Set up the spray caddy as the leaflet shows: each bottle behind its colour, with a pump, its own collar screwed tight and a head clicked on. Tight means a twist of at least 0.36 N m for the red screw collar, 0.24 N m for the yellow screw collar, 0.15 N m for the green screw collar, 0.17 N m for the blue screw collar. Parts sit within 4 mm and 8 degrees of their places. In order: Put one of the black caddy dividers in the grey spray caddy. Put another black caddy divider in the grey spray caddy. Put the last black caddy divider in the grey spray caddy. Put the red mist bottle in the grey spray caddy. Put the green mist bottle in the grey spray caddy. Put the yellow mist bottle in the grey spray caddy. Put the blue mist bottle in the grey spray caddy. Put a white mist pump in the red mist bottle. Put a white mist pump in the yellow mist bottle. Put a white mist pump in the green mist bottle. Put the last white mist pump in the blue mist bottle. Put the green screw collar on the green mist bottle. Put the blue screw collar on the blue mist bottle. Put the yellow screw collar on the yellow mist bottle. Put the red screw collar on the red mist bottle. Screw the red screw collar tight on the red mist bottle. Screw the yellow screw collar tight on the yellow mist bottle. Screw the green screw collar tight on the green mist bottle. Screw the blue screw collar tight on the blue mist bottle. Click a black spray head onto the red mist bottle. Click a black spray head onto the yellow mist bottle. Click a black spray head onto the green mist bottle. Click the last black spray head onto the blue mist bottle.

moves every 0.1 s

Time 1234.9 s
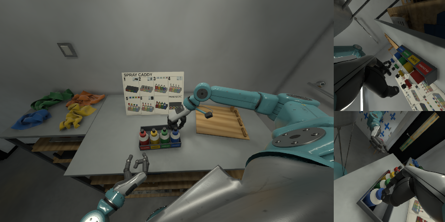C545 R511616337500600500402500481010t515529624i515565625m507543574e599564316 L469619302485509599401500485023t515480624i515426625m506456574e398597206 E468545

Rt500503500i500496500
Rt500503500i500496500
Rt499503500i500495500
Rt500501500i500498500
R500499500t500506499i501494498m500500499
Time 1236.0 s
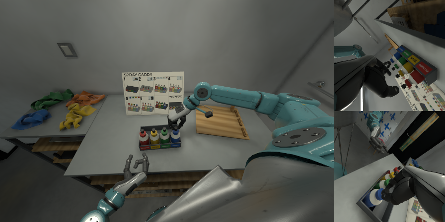C545 R511615337500600500402500481004t515533624i516560625m507543570e599564316 L469619302485509599401500485023t515480624i515426625m506456574e398597206 E468545

R500502501
R500503502t501510497i502490497m500500498
Rt500503499i500497499m500500501
Rt500499500i500501500
R500501500t500499500
Rt500498500i500502500
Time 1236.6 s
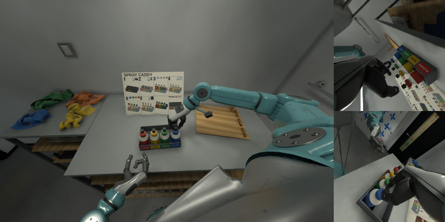C545 R511616338500600500402500481007t515531624i516561626m507544569e599564316 L469619302485509599401500485023t515480624i515426625m506456574e398597206 E468545

Rt500498500i500502500
Rt500494500i499507500m500500501
Rm500500502
Ri500505500m500499503
Rt500499500m499499503
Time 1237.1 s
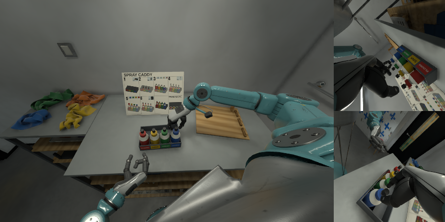C545 R511616338500600500402500481016t515525624i515568626m507543571e599564316 L469619302485509599401500485023t515480624i515426625m506456574e398597206 E468545

R500498500m499500502
R501487500m500500502
R504474499m500501502
R513465496501499499500
R522461493502497497500
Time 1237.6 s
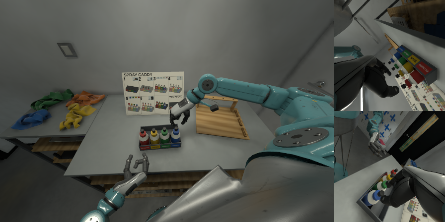C545 R515604337501600501402502480016t515525624i516569626m506543574e602559316 L469619302485509599401500485023t515480624i515426625m506456574e398597206 E468545

R529460489502496496500
R533459486501497497500
R535460483
R535461480499500499500e521434462
R534462478498502501500e518443452
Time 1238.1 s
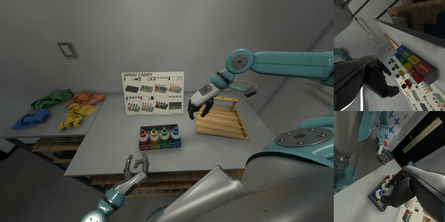C545 R531585329505600504403506477016t515525624i516569626m506544574e614529303 L469619302485509599401500485023t515480624i515426625m506456574e398597206 E468545

R532465477497503503500
R526472479497503504500
R519479484498502503500
R510489492498501502500
hold
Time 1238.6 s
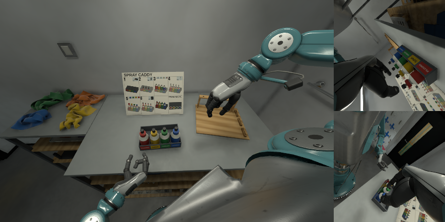C545 R543571320500600500402500481016t515525624i516569626m506544574e619515281 L469619302485509599401500485023t515480624i515426625m506456574e398597207 E468545

R501500501
hold
R498501500
R489509504
R479518509
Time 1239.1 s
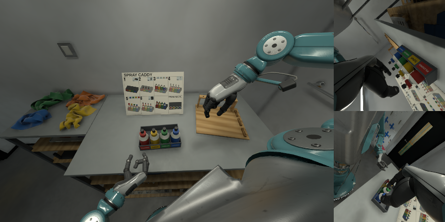C545 R540574321500600499402500481016t515525624i516569626m506544574e619516284 L469619302485509599401500485023t515480624i515426625m506456574e398597207 E468545

R469526513
R462531515501500500500
R459533515
R458533515
R458533516
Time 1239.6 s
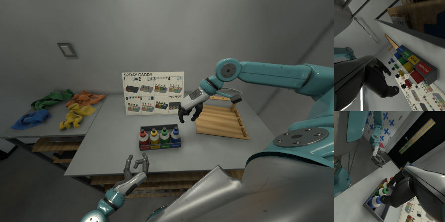C545 R522589328500600499402500481016t515525624i516569626m506544574e611539309 L469619302485509598401500485023t515480624i515426625m506456574e398597206 E468545

R458533516
R458533516
R459532515
R466527512
R476520509
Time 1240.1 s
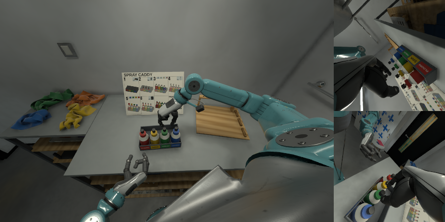C545 R499607336500600499402500481016t515525624i516569626m506544574e590570321 L469619302485509598401500485023t515480624i515426625m506456574e398597206 E468545

R488510505
R496503502
hold
hold
R500505499
R500511499
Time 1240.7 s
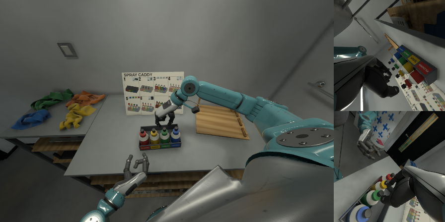C545 R497609337500600500402500481016t515525624i516569626m506544574e587572322 L469619302485509599401500485023t515480624i515426625m506456574e398597206 E468545

R500513499
R500511499
R500510500
R500510500
hold
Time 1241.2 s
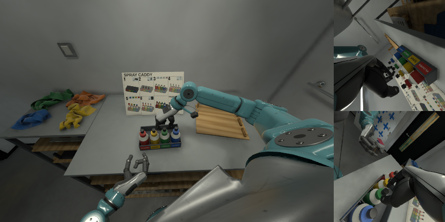C545 R497615337500600500402500481016t515525624i516569626m506544574e587575320 L469619302485509599401500485023t515480624i515426625m506456574e398597206 E468545

R500502500
hold
Rt500505500i500494500
hold
Rt500505500i500494500
Rt500504500i500494500
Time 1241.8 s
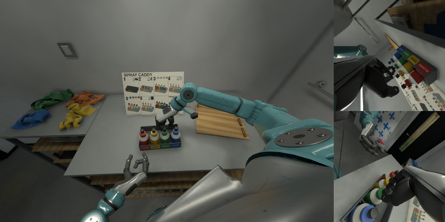C545 R497616337500600500402500481010t515529624i516564626m506544574e587575320 L469619302485509599401500485023t515480624i515426625m506456574e398597206 E468545

Rt500504500i500494500
Rt500504500i501493500
Rt500503499i501495498
Rt501508498i502491497m500500498
Rt501513496i502487495m500500497
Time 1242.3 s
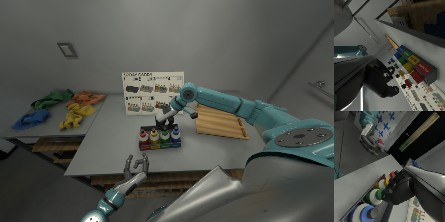C545 R497616337500600500402500481006t515531625i516559626m506544574e587575320 L469619302485509599401500485023t515480624i515426625m506456574e398597206 E468545

Rt501514495
R500499500t502515495i502486495m500500497
R500497500t501514496m500500497
Rm500500497
Rm500500497
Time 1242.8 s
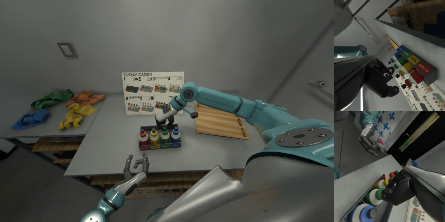C545 R497615337500600500402500481005t515532624i516559626m506544569e587574320 L469619302485509599401500485023t515480624i515426625m506456574e398597206 E468545

hold
Rm500500497
hold
Rt502514496m500500497
R500502500
R500503500t501507498i501493498m500500499
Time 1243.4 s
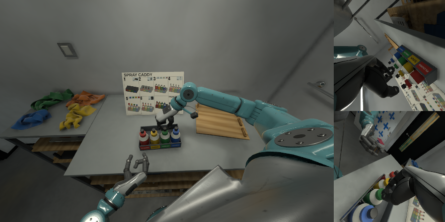C545 R497616337500600500402500481005t515532624i516559626m506544564e587575320 L469619302485509599401500485023t515480624i515426625m506456574e398597206 E468545

Rt499500500i500499500m500500501
Rt500499500i500501500
Rt500498500i500502500
Rt500498500i500502500m500500501
Rt500498500i500503500
Rt500494500i499507500m500499503
Rt500496500m500499505
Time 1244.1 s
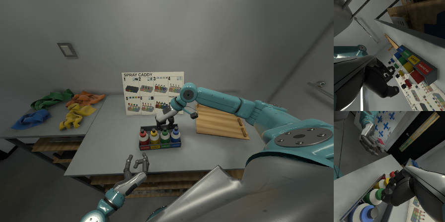C545 R497616337500600500402500481011t515528625i516564626m506544566e587575320 L469619302485509599401500485023t515480624i515426625m506456574e398597206 E468545

Rm500500505
Rm500500505
Ri500500499m500500502
Rm500500502
R500494500m500500502
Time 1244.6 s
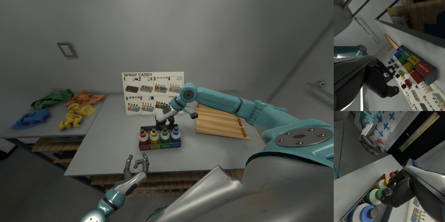C545 R497616337500600500402500481016t515525624i515568626m507543572e587575320 L469619302485509599401500485023t515480624i515426625m506456574e398597206 E468545

R500483500
R500472500
R500464499
R500458500
R500454500
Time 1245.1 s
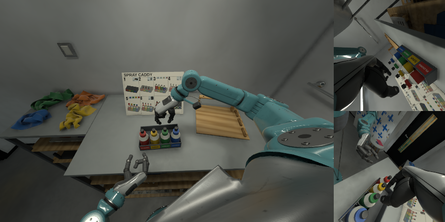C545 R497603337500600500402500481016t515525624i516568625m507543574e586570323 L469619302485509599401500485023t515480624i515426625m506456574e398597206 E468545

R500451500
R499451499
R499451500
R500451500
R500451500
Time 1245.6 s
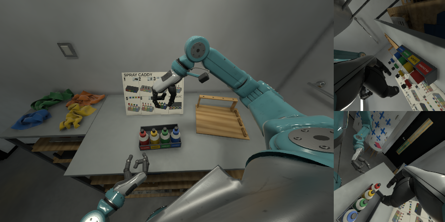C545 R497573337500600500402500481016t515525624i516568625m507543574e580561330 L469619302485509598401500485023t515480624i515426625m506456574e398597206 E468545

R500453500
R499459500
R499468500
R500479500
hold
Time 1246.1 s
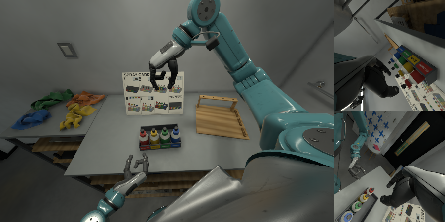C545 R497554337500600500402500481016t515525624i516568625m507543574e572553335 L469619302485509598401500485023t515480624i515426625m506456574e398597206 E468545

hold
hold
R500500500
hold
L499500500
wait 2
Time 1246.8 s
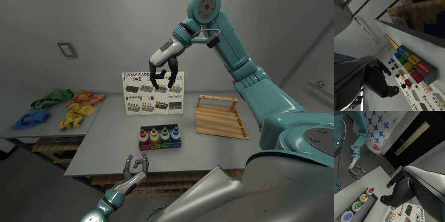C545 R497553337500600500402500481016t515525624i516568625m507543574e572552335 L469619302485509599401500485023t515480624i515426625m506456574e398597206 E468545

hold
hold
hold
hold
hold
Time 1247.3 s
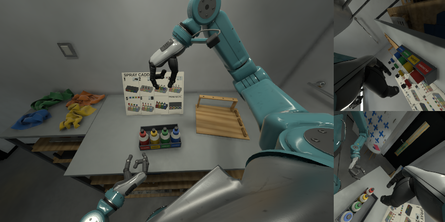C545 R497553337500600500402500481016t515525624i516568625m507543574e572552335 L469619302485509599401500485023t515480624i515426625m506456574e398597206 E468545

hold
hold
hold
hold
hold
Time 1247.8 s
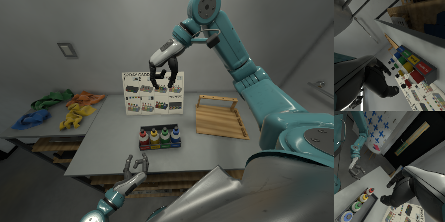C545 R497553337500600500402500481016t515525624i516568625m507543574e572552335 L469619302485509599401500485023t515480624i515426625m506456574e398597206 E468545

done
